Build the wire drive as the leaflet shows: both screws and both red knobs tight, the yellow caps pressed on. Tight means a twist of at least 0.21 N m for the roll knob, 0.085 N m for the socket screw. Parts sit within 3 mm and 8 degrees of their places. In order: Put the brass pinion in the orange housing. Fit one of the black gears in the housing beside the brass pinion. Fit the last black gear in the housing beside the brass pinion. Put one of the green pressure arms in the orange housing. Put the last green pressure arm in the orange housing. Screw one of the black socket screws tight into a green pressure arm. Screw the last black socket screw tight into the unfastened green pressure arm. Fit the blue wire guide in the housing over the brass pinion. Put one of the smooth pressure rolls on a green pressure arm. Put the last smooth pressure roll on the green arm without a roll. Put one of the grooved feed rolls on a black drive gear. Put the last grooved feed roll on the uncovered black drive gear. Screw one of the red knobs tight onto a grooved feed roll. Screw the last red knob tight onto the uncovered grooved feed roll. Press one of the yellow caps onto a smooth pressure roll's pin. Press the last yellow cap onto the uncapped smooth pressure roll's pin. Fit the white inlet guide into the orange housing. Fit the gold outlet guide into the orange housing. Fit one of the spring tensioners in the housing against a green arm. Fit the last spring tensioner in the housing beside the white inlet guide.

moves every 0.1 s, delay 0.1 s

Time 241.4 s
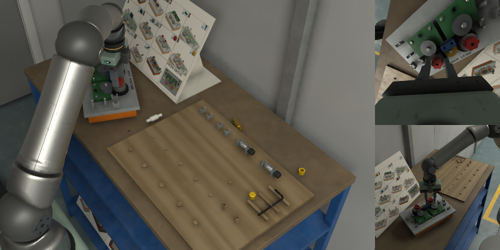C545 R447743537500600500515500599035e446649454

R500501500500441501500
R500500500500441501500
R500500500500447500481
R500500500500469500500
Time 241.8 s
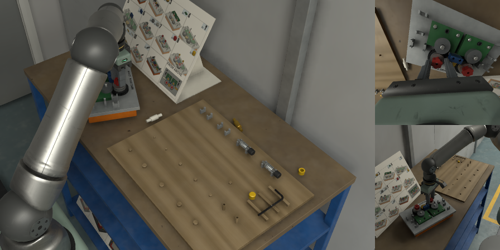C545 R447742537500600500424500565035e455653452

R500500500500490500500
hold
R499500501500506500500
R499500501500528500500
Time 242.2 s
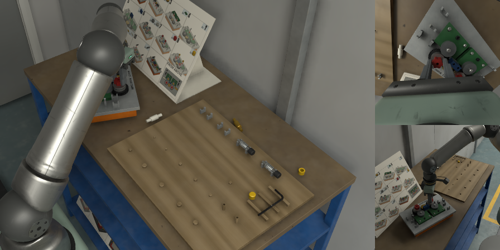C545 R447742537500600500414501552027e455653452

R499500501501549500500
R499500501501558500500
R499500501501560500500
R499500501501561500500
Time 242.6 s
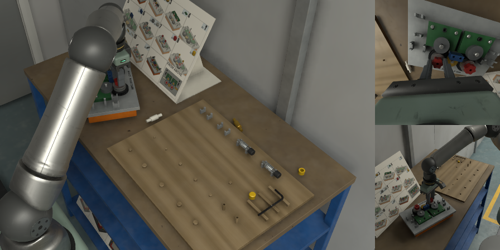C545 R447743537500600500469500595027e449650453

R499500501500560500500
R499500502500560500500
R499500502500560499500
R499500502500560499500
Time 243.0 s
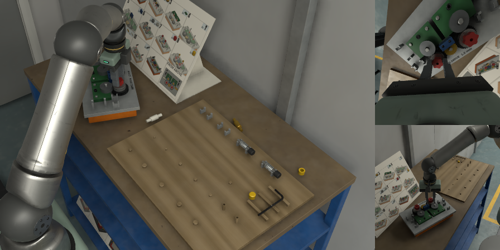C545 R447743537500600500546500589027e444648454

R499500502501560500500
R499500502501561500500
R499500502501561499500
R499500502501560499500
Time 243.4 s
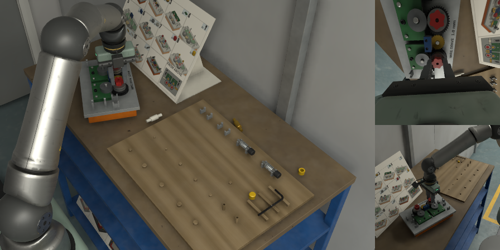C545 R447743537500600499600500508027e435647455

R499500502501560499500
R499500502500560499500
R499500502500560499500
R499500502500560499500
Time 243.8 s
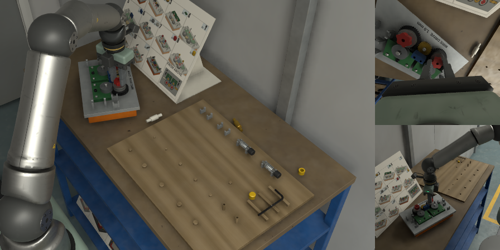C545 R447743537500600500576500435027e430646456

R500500502500560499500
R500500502500560499500
R500500502500560499500
R500499502500560500500
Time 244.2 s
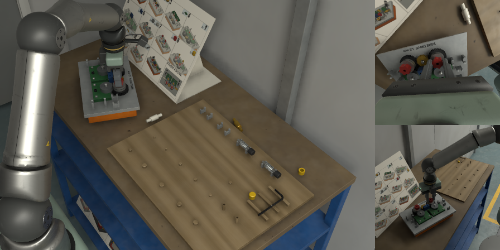C545 R447743537500600500486500401027e422646459

R500499501500560500500
R499499501500560499500
R499499501500560499500
R499499501501560499500
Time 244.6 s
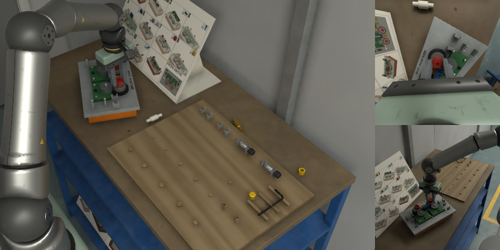C545 R447743537500600499414500450027e416648460

R499499501501555499500
R499499501500533499500
hold
hold
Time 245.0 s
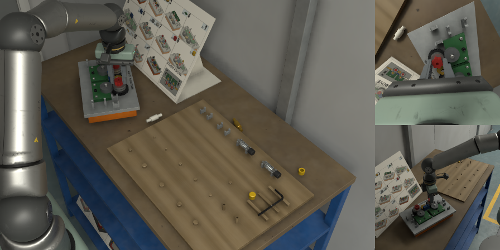C545 R447743537500600500400500510027e412649462

R499499501501500500510
R499499501501500500508
hold
R500500500500485499500
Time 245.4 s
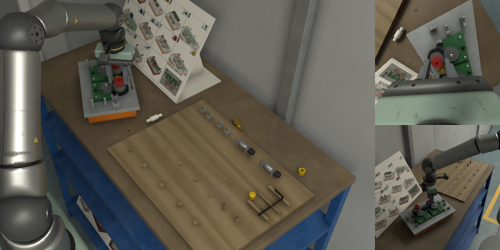C545 R447743537500600500400500510037e412648461

R501500500500461500500
R501500500499446500500
R501500500500441500500
R499500500500441500500
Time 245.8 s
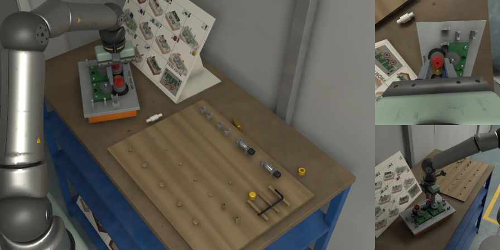C545 R447743537500600500413500451035e417647460

R500499500500441500500
R500500500500441500500
R500500500500441500500
R500500500499441500500
